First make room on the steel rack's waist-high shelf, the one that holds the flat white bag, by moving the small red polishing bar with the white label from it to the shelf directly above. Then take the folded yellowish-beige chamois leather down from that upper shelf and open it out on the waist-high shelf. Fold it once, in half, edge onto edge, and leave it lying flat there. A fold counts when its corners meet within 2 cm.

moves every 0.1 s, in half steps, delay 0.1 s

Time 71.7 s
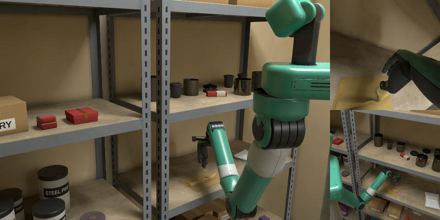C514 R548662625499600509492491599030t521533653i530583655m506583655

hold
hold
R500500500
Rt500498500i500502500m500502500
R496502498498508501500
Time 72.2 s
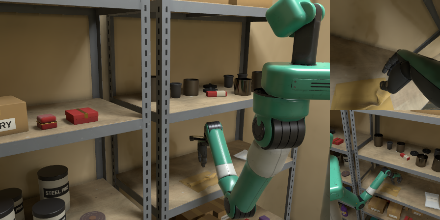C514 R548662626500599511498489599030t521533653i530583655m506583655

R491506496497520502500
R485510495496528500500
R482512494496534500500
R482512494496536500500
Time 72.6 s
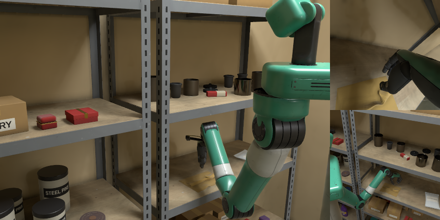C514 R546664625500600508514492599034t521531653i530585655m506585655

R482512494496536500500
R481512493496536500500
R481512493497536502500
R482512494496536500500
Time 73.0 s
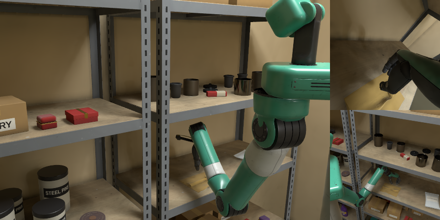C514 R543666624501600505538495592034t521531653i530585655m506585655

R482512494496536500500
R484512493496534500500
R486514492496530500500
R489528497498520501500
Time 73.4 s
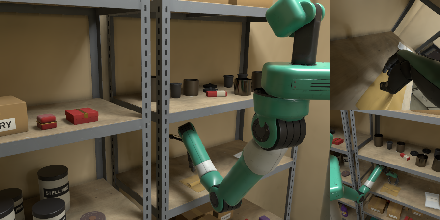C514 R539669622501600501564499577034t521531653i530585655m506585655

R494542499500508500500
R500542500
R502530496
R517514478
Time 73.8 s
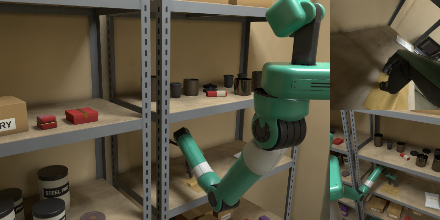C514 R537677622501600501569499572034t521531653i530585655m506585655

R534506453
R551506431
R562506417
R566506412t499499501
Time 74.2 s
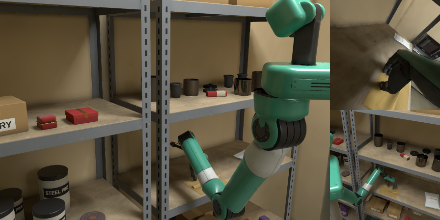C514 R546678611500600502569499572033t522532653i530585655m506585655

R564506413t499498501
R553506427
R541506444
R524506466
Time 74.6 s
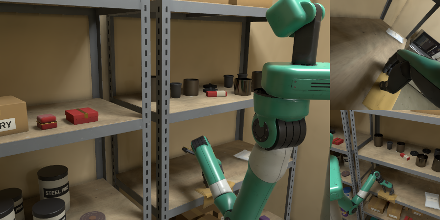C514 R558678595500600502569499572034t522532653i530585655m506585655

hold
Rt499498500
Rt499497500
hold
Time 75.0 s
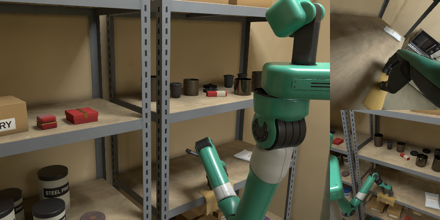C514 R560678592500600501569499572034t522531653i530585655m506585655

hold
hold
Rt499498500
hold
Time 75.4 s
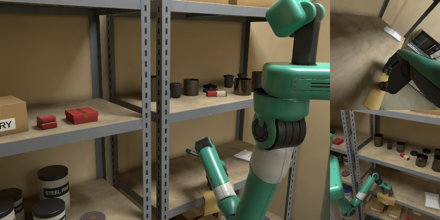C514 R560678592500600501569499572034t521531653i530585655m506585655

hold
hold
Ri500501500
hold
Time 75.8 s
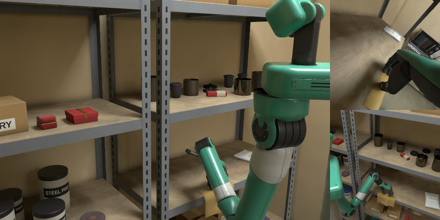C514 R560678592501600501569499572035t521531653i530585655m506585655

hold
Rt499498501
hold
hold
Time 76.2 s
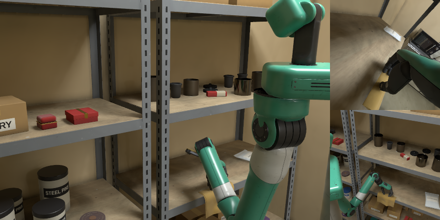C514 R560678592501600501569499572035t521531653i530585655m506585655

hold
hold
hold
Rm501501500
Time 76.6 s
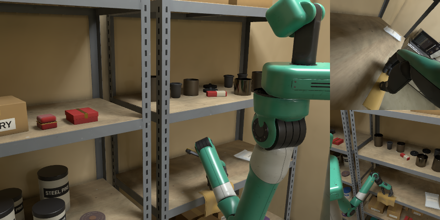C514 R560678592500600501569499572035t521531653i530585655m506585655

hold
hold
hold
hold
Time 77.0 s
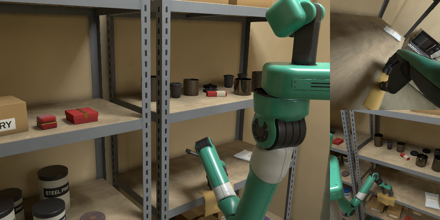C514 R560678592500600501569499572035t521531653i530585655m507586654

Rt500497500m499500500
hold
hold
hold
